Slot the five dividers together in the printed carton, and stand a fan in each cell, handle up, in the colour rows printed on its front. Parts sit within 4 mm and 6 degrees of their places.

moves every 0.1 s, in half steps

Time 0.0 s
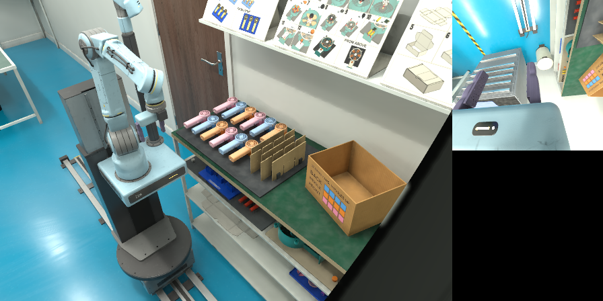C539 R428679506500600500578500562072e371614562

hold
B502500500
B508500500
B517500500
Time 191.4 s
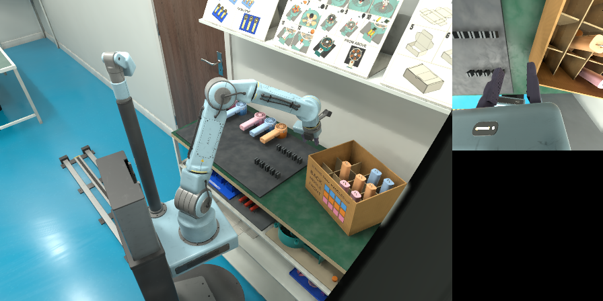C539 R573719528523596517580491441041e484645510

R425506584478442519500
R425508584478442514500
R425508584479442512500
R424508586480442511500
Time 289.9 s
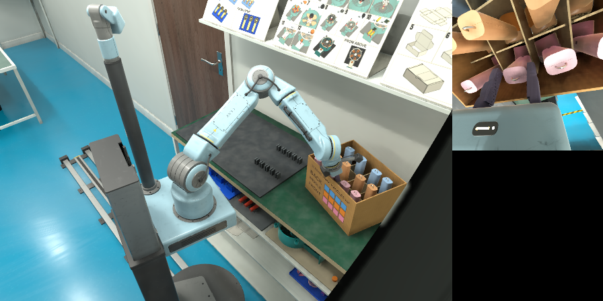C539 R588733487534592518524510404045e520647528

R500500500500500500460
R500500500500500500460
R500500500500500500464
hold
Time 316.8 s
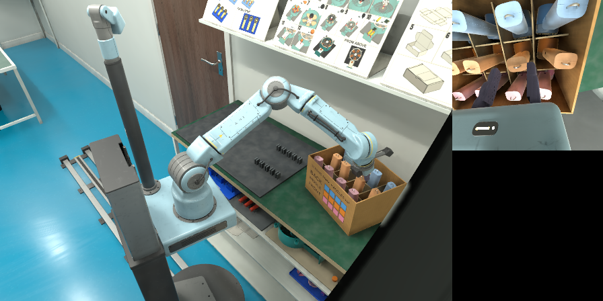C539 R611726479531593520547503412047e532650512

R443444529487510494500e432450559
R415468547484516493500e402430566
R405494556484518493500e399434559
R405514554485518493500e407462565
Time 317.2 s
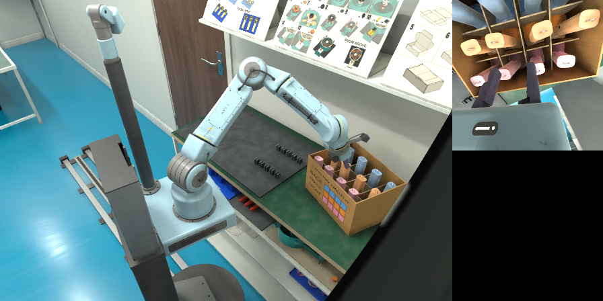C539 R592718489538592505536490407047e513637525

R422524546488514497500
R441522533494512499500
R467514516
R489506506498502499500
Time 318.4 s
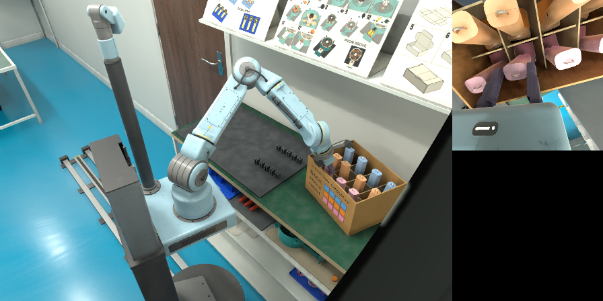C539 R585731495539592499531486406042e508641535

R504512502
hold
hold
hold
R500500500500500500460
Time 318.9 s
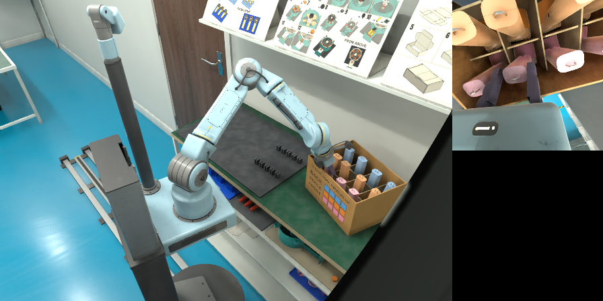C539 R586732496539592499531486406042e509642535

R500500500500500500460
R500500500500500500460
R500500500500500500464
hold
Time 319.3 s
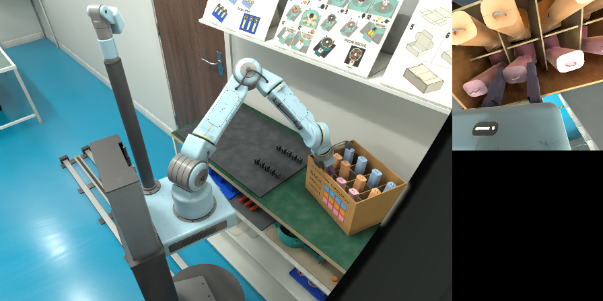C539 R586732496539592499531486406035e509642535

hold
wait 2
R502498495504500502500
R502496490505500502500
R504498486510500502500
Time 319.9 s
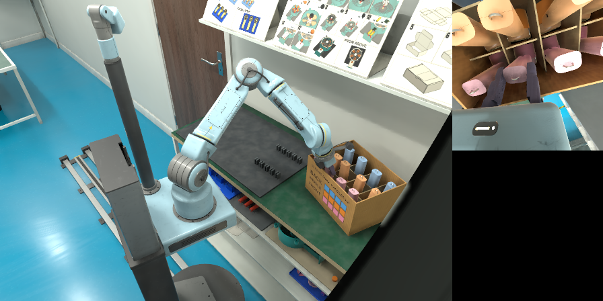C539 R586732494538592501531488406035e510642534

R503500488512500503500
R503500488511500505500
R502500495509500504500
hold
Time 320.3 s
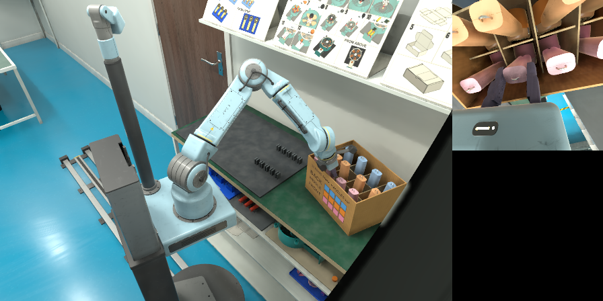C539 R587732492535593508532497405035e513640528

R501502498
hold
R500502500
R500502500
hold
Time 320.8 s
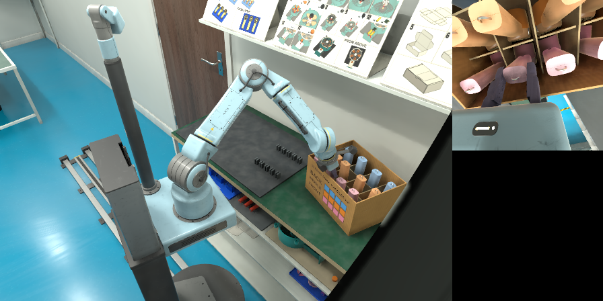C539 R587733492536593509532497405035e514640528

hold
R500500500
R499498502
hold
R499500502
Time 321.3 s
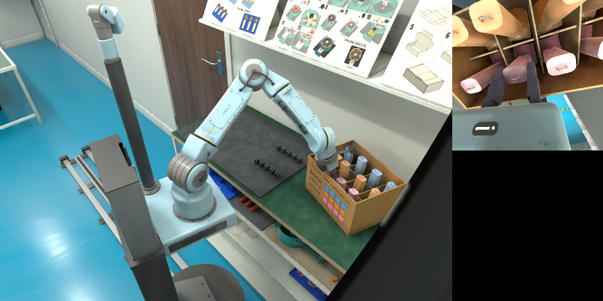C539 R587732492535593509532497405035e514640528

hold
R500502500
R500502500
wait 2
R500502500500500500515
R500502500500500500511
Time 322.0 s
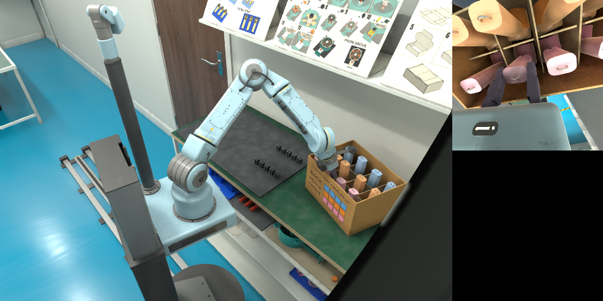C539 R586733493536593509532497405038e514640528

hold
hold
R501500498
R502500496
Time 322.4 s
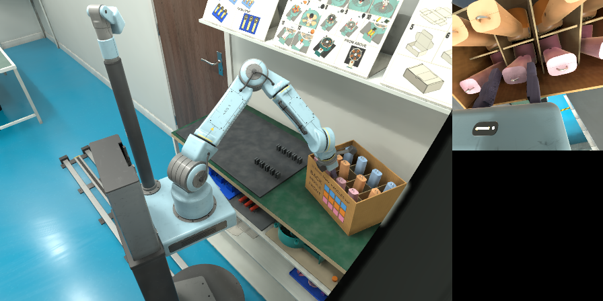C539 R587733492536593509532497405046e514640528

R502500496
hold
hold
hold
R497484497500500500496
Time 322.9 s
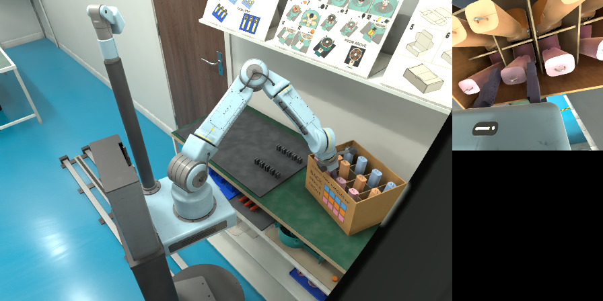C539 R587733492536593509532497405046e514640528

R494464493
R492444490
R497432481498502499500
R515442447493504497500
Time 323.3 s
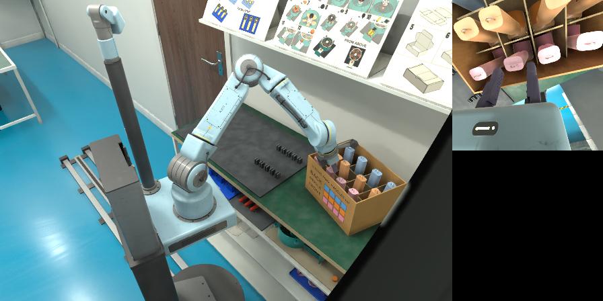C539 R586722489536593508531496405042e509633525

R531464413489506495500
R536494400489506495500e546518466
R534514406491506496500
R527522425495506498500
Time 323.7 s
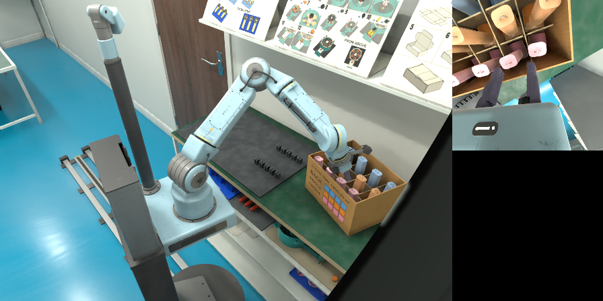C539 R593719470539592499527488404042e517636518

R518522445496504498500
R508512473
R501504492
hold
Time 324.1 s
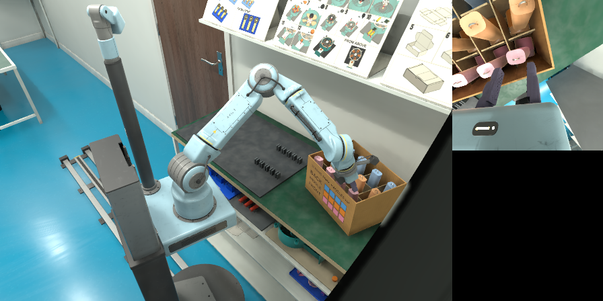C539 R595722462540592497525486404042e522638514

hold
R510522502
R516542503
R516542503
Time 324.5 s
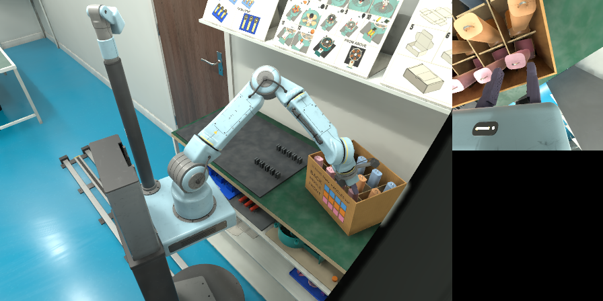C539 R597726462540592497525486404042e525642514

R510528502
R508524501
R507522503
R504512502
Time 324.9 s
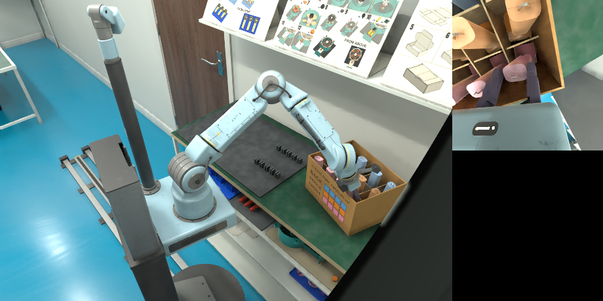C539 R599732463540592497525486404042e528645514

hold
hold
R499500502500498500460
R499500502500498500460
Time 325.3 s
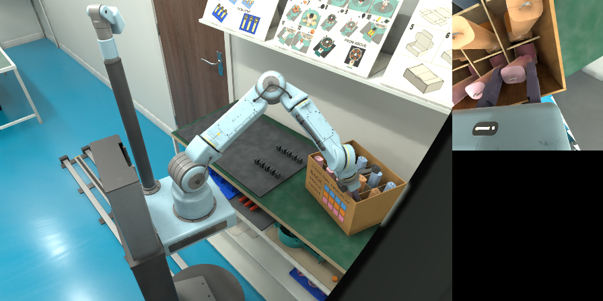C539 R599733463540592498526486404039e528646514

R500500500500500500460
R500500500500500500464
hold
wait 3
R502498496502500501500
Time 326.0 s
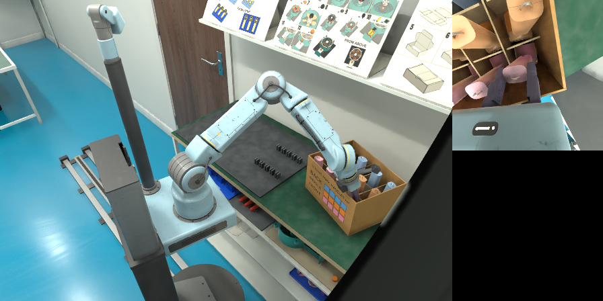C539 R599733463540592498526486404035e528646514

R501496492505500502500
R503498488509500504500
R505500489511500505500
R504500491509500504500
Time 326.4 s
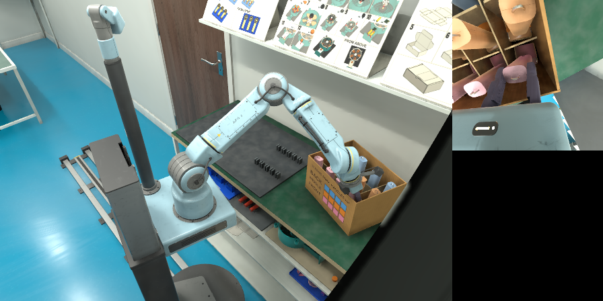C539 R600732461537593503526493404035e530645509

R501500492508500501500
hold
R500502500502500501500
R501502503
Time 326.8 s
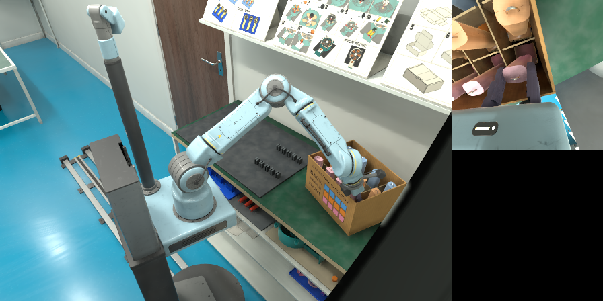C539 R600733460536593507526497404035e531645507

hold
R500502500
hold
hold
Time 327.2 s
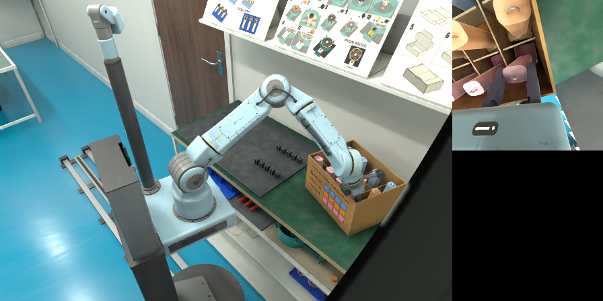C539 R600733460536593507526497404035e531645507

R500502500500500500515
R500502500500500500510
hold
hold
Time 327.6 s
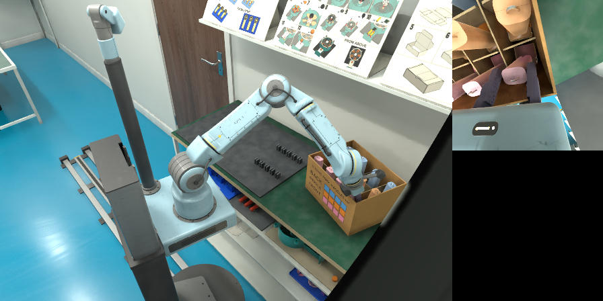C539 R600733460536593507526497404045e531645507

R502500496
R502500495
R501500494
hold
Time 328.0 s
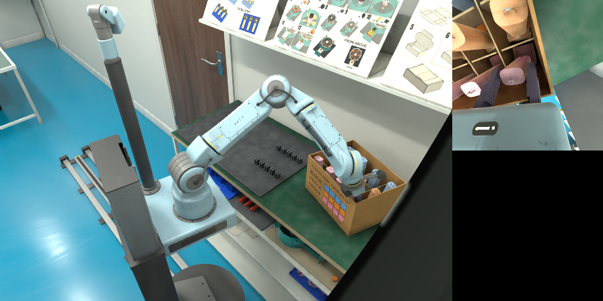C539 R600733459536593507526497404045e532645506

hold
hold
R497488497
R495474496
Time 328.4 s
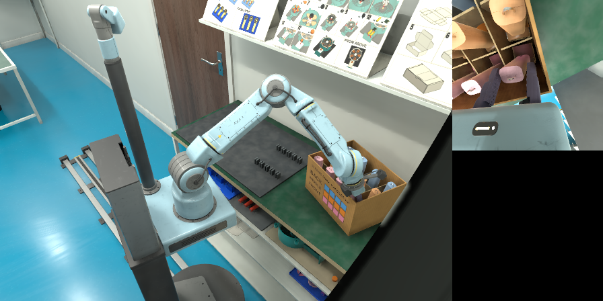C539 R600731458536593507526497403045e531645506

R495458498
R494450499
R494452499
R496462500
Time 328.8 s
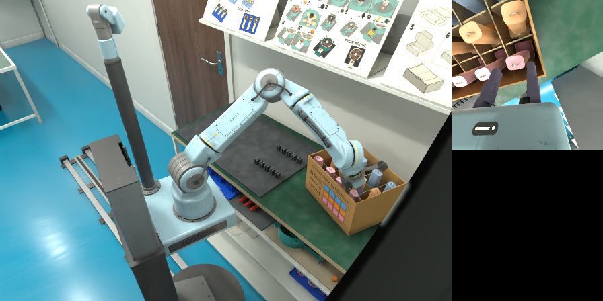C539 R599722458536593507526497403045e527639505

R499480502
hold
hold
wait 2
R481484485500500500527
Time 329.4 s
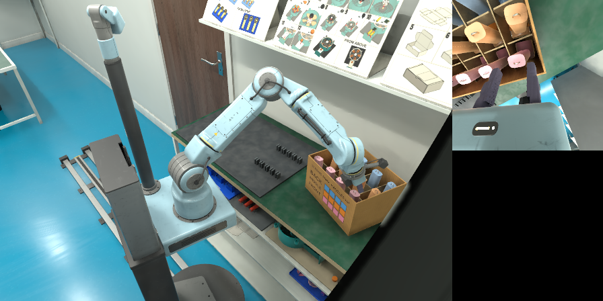C539 R599719458536593507526497404045e526638505

R462466467
R451454458
R452456461e469462482
R459464468
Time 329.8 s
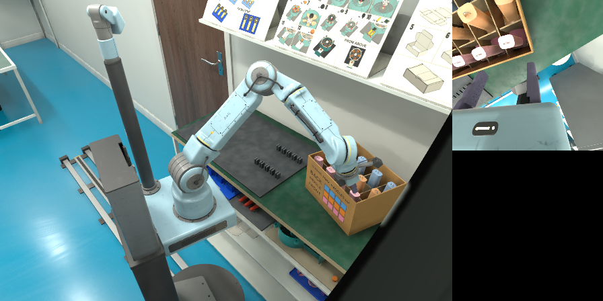C539 R589711450537593507526497404072e520629501

R470474480
R483486488
hold
hold
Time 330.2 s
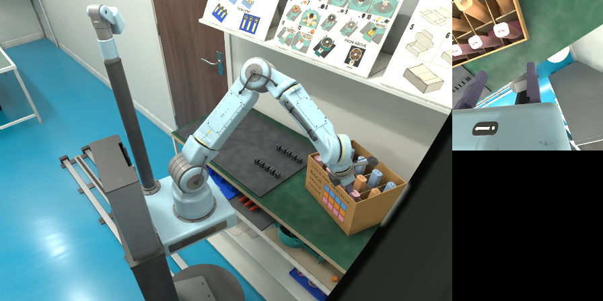C539 R585707447536593507526497404072e517626499

hold
hold
hold
hold
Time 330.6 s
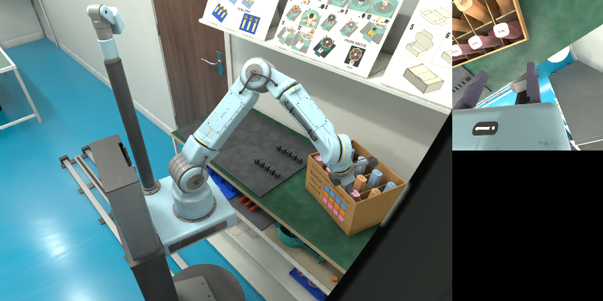C539 R585707447536593507526497404072e517626499

hold
hold
hold
hold
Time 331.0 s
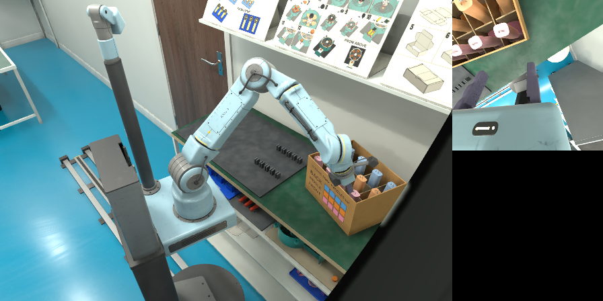C539 R585707447536593507526497404072e517626499

done
